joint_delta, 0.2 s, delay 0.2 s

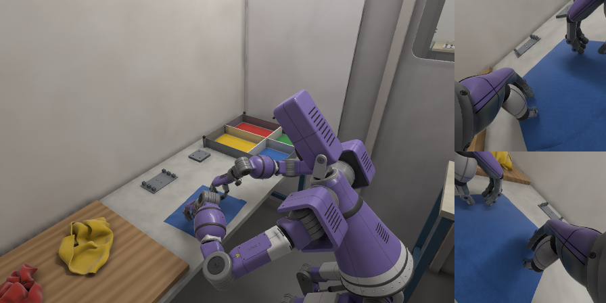R joints 89 19 -58 100 32 -82 42, 577 27 840, 6 2 -100, 93 36 6, 24, tips 15 29 123, 21 67 125, 4 70 125, -13 70 122. L joints 85 55 -54 112 45 -70 44, 569 208 837, 5 -1 -100, -99 13 -5, 25, tips 15 -29 123, 21 -67 125, 4 -71 125, -12 -70 122. Torso joints 327. Base. Camera -108 857 1760, 52 -68 -52, -80 -59 -2

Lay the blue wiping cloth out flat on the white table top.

R487503496498488514501506t499495501i500502500m500500500r500500500 L488500497497489514502505t499504501i500498500m500501500r500500500 B500500500
